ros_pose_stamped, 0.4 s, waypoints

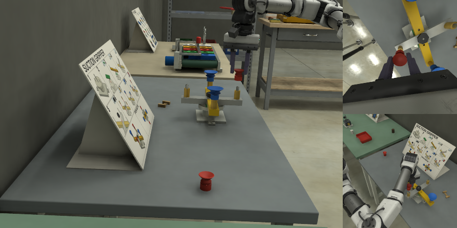R 616 -56 176, 0 0 -100, 100 9 0, 34. Base. Camera 352 1271 452, 34 -89 -31, -93 -36 3
pose: {position: {x: 0.6157, y: -0.0562, z: 0.1760}, orientation: {x: -0.675, y: -0.738, z: -0.001, w: 0.002}}
gripper: {position: 0.0338}
base: {forward: 0.0000, left: 0.0000, turn_left: 0.000}

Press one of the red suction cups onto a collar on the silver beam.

pose: {position: {x: 0.6181, y: -0.0633, z: 0.1619}, orientation: {x: -0.675, y: -0.738, z: 0.001, w: 0.000}}
gripper: {position: 0.0013}
